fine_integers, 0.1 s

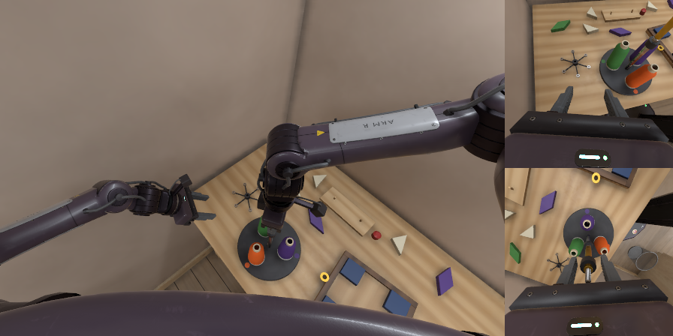R 369 -31 242, 0 0 -100, -97 23 0, 44. L 433 173 156, 31 -58 -75, -88 -48 1, 59. Base. Camera 127 8 832, 57 5 -82, 8 -100 0
36900,-3060,24203,19515,-24603,-10,4435,43253,17343,15596,22772,-13463,8468,5927,0,0,0

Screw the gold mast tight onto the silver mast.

36968,-3108,24162,24508,-19609,-8,4435,43261,17348,15617,22777,-13471,8473,5927,-2,-4,2
